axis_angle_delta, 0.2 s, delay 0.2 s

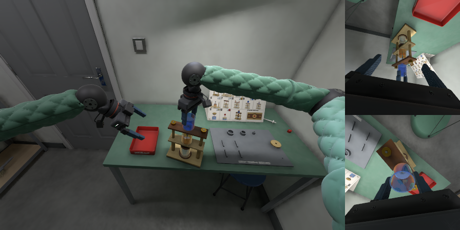R 588 -137 293, 0 0 -100, -64 76 0, 58. L 559 71 304, 9 -65 -75, 99 -3 15, 109. Base. Camera 147 -9 692, 76 -9 -64, -12 -99 0

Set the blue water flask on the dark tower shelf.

right position: 0.0 0.0 -0.6; gripper: 5.3
left position: 0.0 0.0 0.0; rotation: 1.00 -0.09 -0.01 0.1
base: 0.0 0.0 0.0
